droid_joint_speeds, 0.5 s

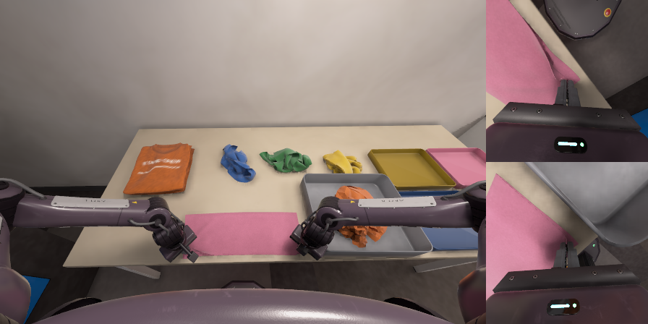R joints 72 53 -122 112 -48 -27 6, 304 -224 21, 0 0 -100, -69 -73 0, 2. L joints 72 52 -123 113 -49 -27 11, 299 220 23, -1 0 -100, -74 68 1, 2. Torso joints 843. Base. Head 0 50. Camera 132 0 755, 64 0 -77, 0 -100 0

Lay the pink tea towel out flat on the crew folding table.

[0.00, 0.00, 0.00, 0.00, 0.00, 0.00, -0.02, 0.92, -0.02, 0.00, -0.01, -0.01, 0.03, -0.01, -0.01, 0.86, 0.000, 0.000, 0.000, 0.000, 0.00, 0.00]
